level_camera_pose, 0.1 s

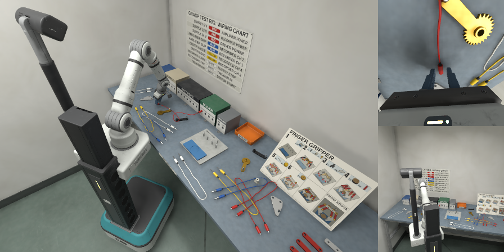R -240 986 1343, -28 94 18, -53 0 -85, 28. Base. Camera 1015, 0 68 73, 100 -1 0
R440746586472594518447500415028 B500500500

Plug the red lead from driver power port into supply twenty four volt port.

R440749586472594518447500415028
